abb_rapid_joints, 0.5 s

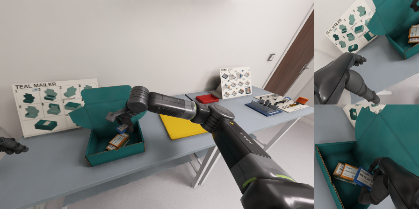R joints 88 28 -72 103 63 -78 42, 510 -17 128, 0 -1 -100, 86 52 -1, 25, tips 17 19 106, 17 74 107, 6 45 63, -10 43 56, -22 41 51. L joints 57 60 -15 132 69 -111 47, 389 296 195, 0 0 -100, -100 0 0, 96, tips 15 12 123, 21 -106 124, 4 -106 125, -13 -107 122, -28 -104 102. Torso joints 255. Base. Head -20 29. Camera 116 -30 505, 79 -30 -54, -34 -94 3
T_ROB_R: MoveAbsJ [87.5,27.6,-72.1,103.0,62.6,-78.4,42.1], vmax, fine, tool0;
T_ROB_R: g_MoveTo 25.1;
T_ROB_R: Set_thumb [16.6,19.5,106.4];
T_ROB_R: Set_index [17.1,74.2,107.1];
T_ROB_R: Set_middle [6.5,45.0,63.0];
T_ROB_R: Set_ring [-10.0,42.6,56.0];
T_ROB_R: Set_little [-21.8,41.3,50.6];
T_ROB_L: MoveAbsJ [56.6,60.1,-15.0,132.3,69.5,-110.7,46.6], vmax, fine, tool0;
T_ROB_L: g_MoveTo 96.0;
T_ROB_L: Set_thumb [15.0,12.0,123.1];
T_ROB_L: Set_index [21.1,-105.7,124.2];
T_ROB_L: Set_middle [4.0,-106.2,125.3];
T_ROB_L: Set_ring [-12.6,-106.9,121.5];
T_ROB_L: Set_little [-28.2,-104.4,102.2];
Set_torso [254.6];
Set_base [0.0,0.0,0.0];
Set_head [-19.9,28.7];

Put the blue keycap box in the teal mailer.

T_ROB_R: MoveAbsJ [81.5,21.8,-74.3,94.6,62.3,-68.3,27.9], vmax, fine, tool0;
T_ROB_R: g_MoveTo 10.0;
T_ROB_R: Set_thumb [16.5,28.4,104.3];
T_ROB_R: Set_index [18.4,64.4,104.1];
T_ROB_R: Set_ring [-10.5,42.1,56.5];
T_ROB_R: Set_little [-21.4,41.3,50.5];
T_ROB_L: MoveAbsJ [56.7,60.0,-15.0,132.4,69.5,-110.8,46.7], vmax, fine, tool0;
Set_base [0.0,-0.1,0.0];
